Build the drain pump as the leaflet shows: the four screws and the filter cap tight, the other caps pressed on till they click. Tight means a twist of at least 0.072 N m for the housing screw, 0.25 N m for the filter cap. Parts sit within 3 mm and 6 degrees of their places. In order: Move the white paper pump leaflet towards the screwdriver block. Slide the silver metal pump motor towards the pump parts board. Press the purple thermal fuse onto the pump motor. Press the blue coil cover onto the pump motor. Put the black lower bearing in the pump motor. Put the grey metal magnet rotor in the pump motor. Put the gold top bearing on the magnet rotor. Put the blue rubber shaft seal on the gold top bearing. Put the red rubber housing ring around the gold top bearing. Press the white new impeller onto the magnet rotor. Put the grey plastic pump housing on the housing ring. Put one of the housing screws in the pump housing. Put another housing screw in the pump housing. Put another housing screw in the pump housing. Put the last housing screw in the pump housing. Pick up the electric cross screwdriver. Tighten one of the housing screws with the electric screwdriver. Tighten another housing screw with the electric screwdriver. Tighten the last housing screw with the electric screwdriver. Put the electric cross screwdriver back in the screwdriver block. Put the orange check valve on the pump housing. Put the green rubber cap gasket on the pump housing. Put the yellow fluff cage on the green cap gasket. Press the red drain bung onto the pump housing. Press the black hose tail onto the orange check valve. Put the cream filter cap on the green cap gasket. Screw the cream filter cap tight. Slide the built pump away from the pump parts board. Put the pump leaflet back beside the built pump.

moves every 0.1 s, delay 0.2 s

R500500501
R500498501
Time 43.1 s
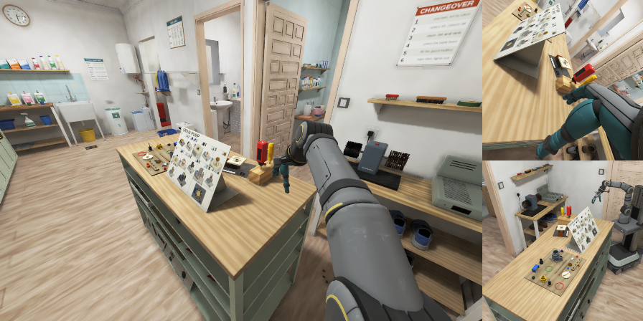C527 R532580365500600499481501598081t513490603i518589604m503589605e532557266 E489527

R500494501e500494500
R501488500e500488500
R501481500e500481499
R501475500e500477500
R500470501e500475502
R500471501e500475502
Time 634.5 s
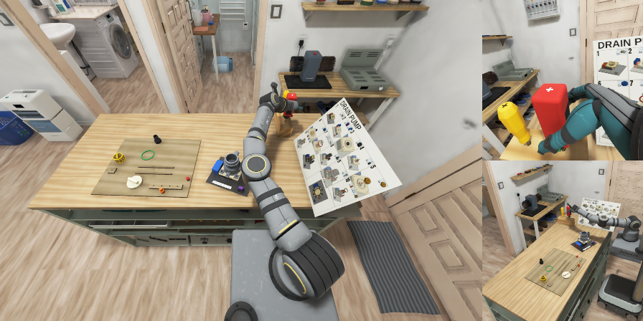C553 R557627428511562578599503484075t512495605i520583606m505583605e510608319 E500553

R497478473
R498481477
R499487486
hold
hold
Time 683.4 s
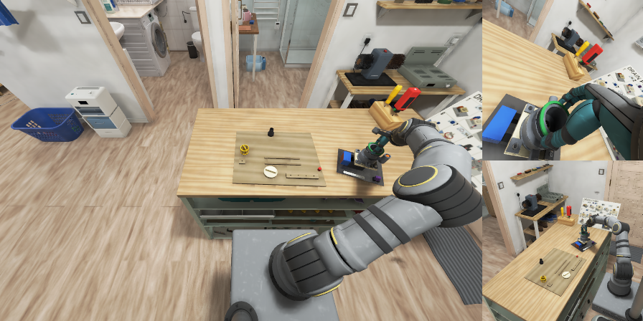C553 R641635367493600505567501575058t513501605i520572605m505573605e583570282 E500553

R499501500497500496500
R499501500498500498500
R499502499
hold
hold
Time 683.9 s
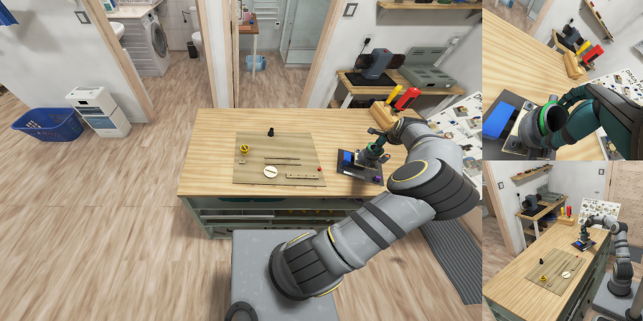C553 R641636367499600500567501575058t513501605i520572605m505573605e581569284 E500553

Rt501508500i499493500m500494500
hold
hold
R500504500
R500507499
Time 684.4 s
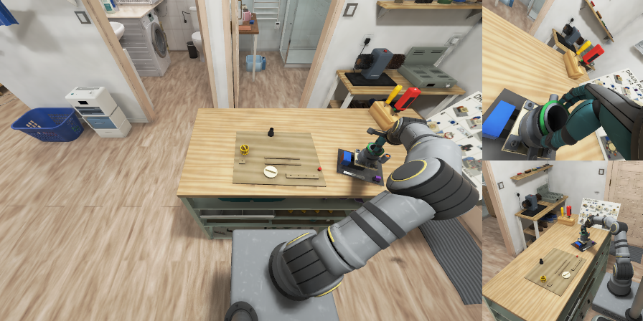C553 R641636367499600500566501575058t513502605i520572605m505573605e581569284 E500553

hold
hold
R499503499t499509500i500494500m500495499
R500503499499500500500
hold
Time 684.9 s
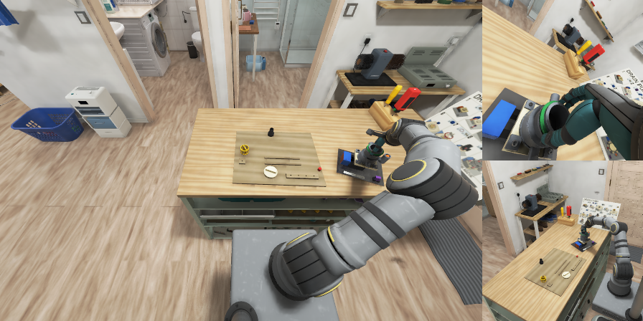C553 R641637367499600500566500575054t514504605i520570605m505571605e581569285 E500553

Rt500508500m500495500
R499504501t499503500i500499500m500499500
Rt499495500i500508500m500508501
Rt500490500i500512500m501513501
Rt500490500i500511500m501512501
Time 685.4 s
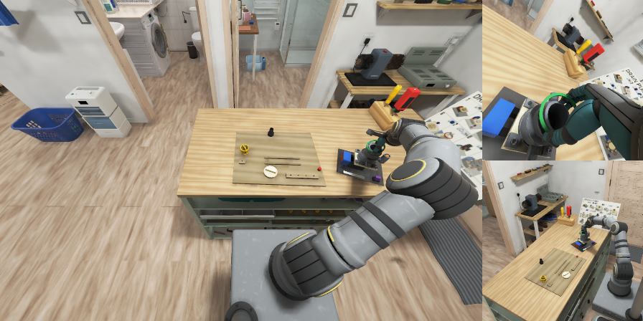C553 R641637367500600499567501575048t513508605i520568606m505568604e581569285 E500553

hold
hold
hold
R500498500
R501492501
R501485501i500501500
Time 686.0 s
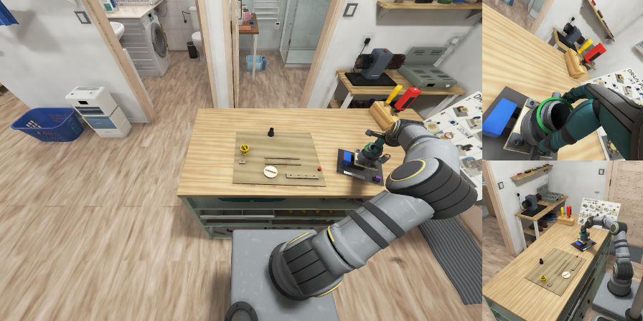C553 R641638367499600499566501575072t513497605i520581606m506582606e581569285 E500553

R500478501
R499475501
R499481500
R500490500
hold
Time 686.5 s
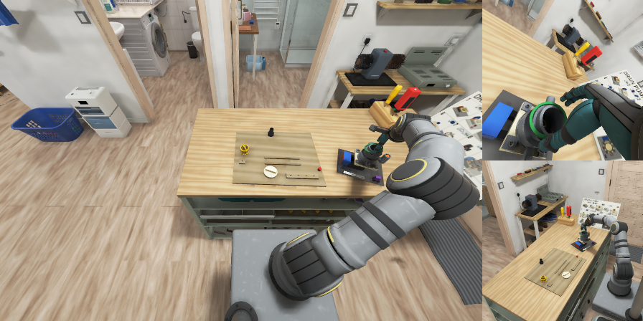C553 R641632367499600499566501575073t513496605i520582606m506582606e580568284 E500553

hold
hold
Rt504503500i500502499
Rt527519500i501512496m500508499
Rt546541489i501524489m499524496
Rt542561473i502530482m499535489
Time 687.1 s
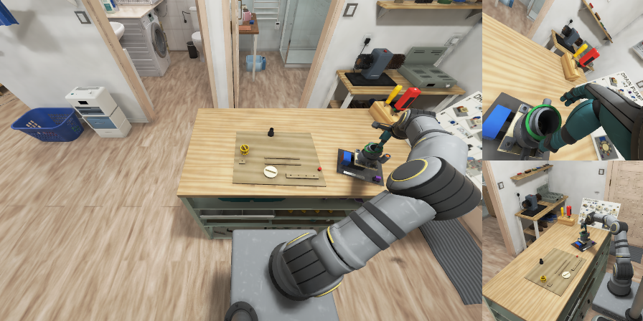C553 R641629367499600499566501575072t514497605i520582605m506582606e580567284 E500553

Rt514568461i502526480m498535483
Rt489554466m499519488
Ri500506494m499509492
Rt492509495i498498502m500502498
Rt496496505i494480517m499483511
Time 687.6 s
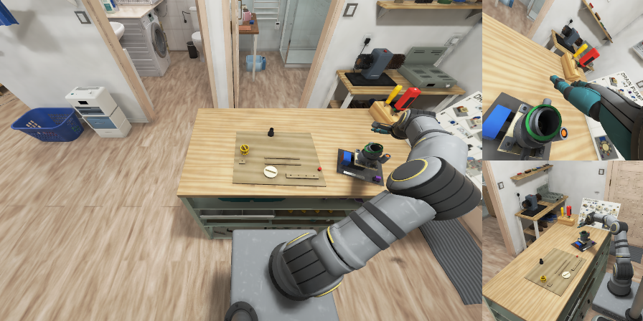C553 R641629367499600499566501575033t561576568i523618584m504624591e580567284 E500553

Rt495483511i491454525m499442516
Rt486472510i494433518m501418488
Rt476464503i498445507m502434464
Rt476467497i500469498m503470463
Rt483479495
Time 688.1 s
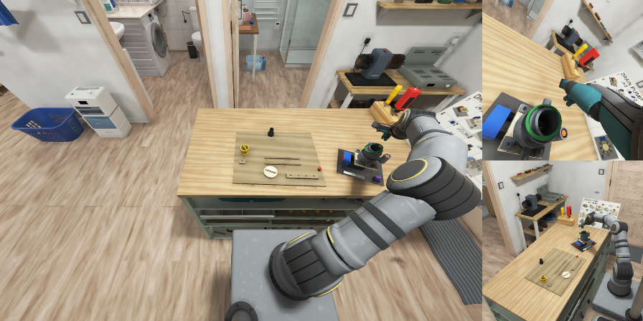C553 R641629367499600499566501575000t544571573i514576607m502567603e580567284 E500553

Rt490489496i500494498m500498494
Rt496497498m500500495
R500499499t499499498
R502498497500500501500t499500498m500500498
R502499496
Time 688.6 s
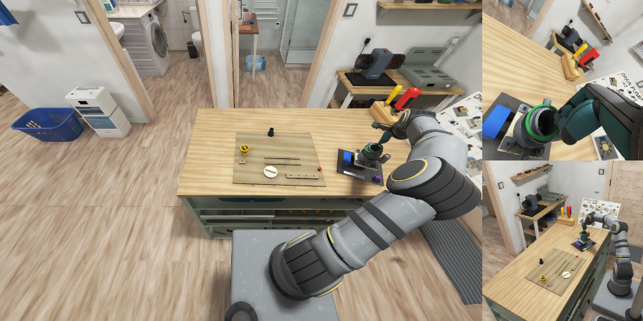C553 R641629367499600499566501575000t519537570i514540605m505536564e580567284 E500553

R502503497
R500506499i500501501
R500508500
R500506499
R502504499
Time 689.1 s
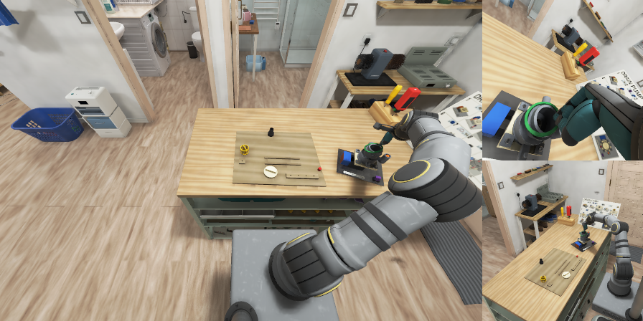C553 R642630366498600499566502575000t518537568i515539604m505536563e580567283 E500553

R503502498
R504502497
R504503497
R504503497
R505504497
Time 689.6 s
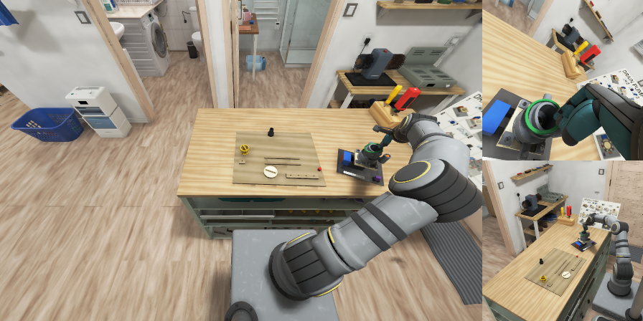C553 R643632365498600499566502575000t518537568i515540605m505536563e581568283 E500553

R505504497
R504503497
R504502498
R504501498
R503500499
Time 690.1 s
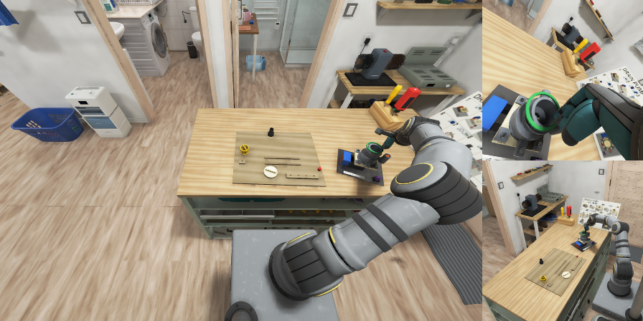C553 R645633363498600499566502575000t518537568i515540605m505536563e582569282 E500553

R502499499
R502498498
R503499497
R504499497
R505500497
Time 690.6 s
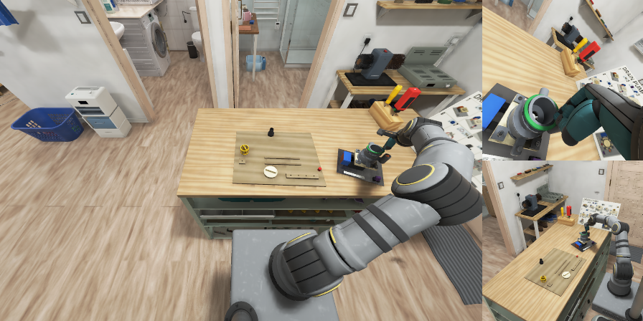C553 R646634363498600499566502575000t518537568i515540605m505536562e583569282 E500553

R505501497i500498500
R504502496
R501503499i499500500
R500502500
hold
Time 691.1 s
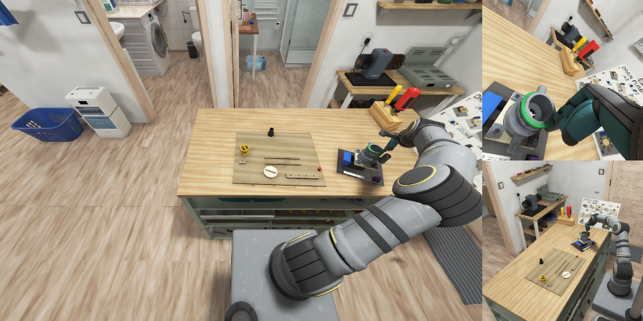C553 R647634362498600499566502575000t518537568i515539604m505536562e583570282 E500553

Ri500501500
hold
hold
R499492503
R498485507i500501500
